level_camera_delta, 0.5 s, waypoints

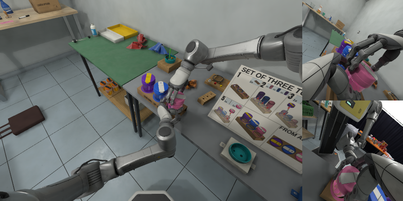R 130 484 450, -1 100 -1, -71 -1 -70, 77, tips 11 5 134, 26 98 135, 7 98 135, -11 47 60. L 128 532 448, 68 29 67, 70 0 -72, 67, tips 11 -7 134, 26 -90 135, 7 -91 135, -11 -47 60. Base. Camera 607, 0 75 66, 100 0 0

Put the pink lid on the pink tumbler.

R500497499501500500509t499494500i500506500m501506500r500500502 L499500500500500500485t501463494i498517498m499517497r500500500 B500500500
